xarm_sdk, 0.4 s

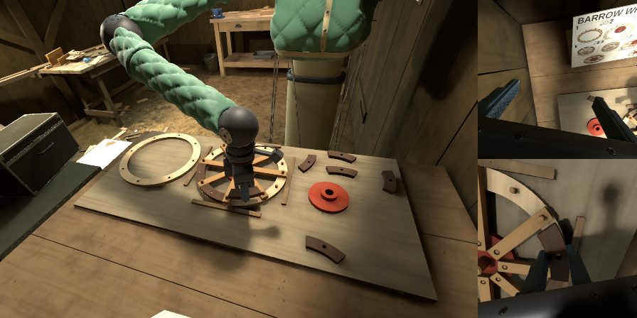R 725 -48 66, 0 0 -100, 88 47 0, 28. L 947 374 432, 20 2 -98, -24 -97 -7, 110. Camera 1092 140 531, -68 -36 -64, -40 91 -9
right.set_servo_cartesian([725.0, -47.8, 65.5, 179.9, 0.1, 118.0])
right.set_gripper_position(215)
left.set_servo_cartesian([946.9, 373.7, 431.9, -175.8, -11.0, -14.5])
left.set_gripper_position(850)

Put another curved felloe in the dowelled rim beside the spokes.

right.set_servo_cartesian([725.2, -47.7, 56.1, 179.9, 0.2, 118.0])
right.set_gripper_position(0)
left.set_servo_cartesian([947.8, 374.3, 431.0, -175.9, -11.0, -14.5])
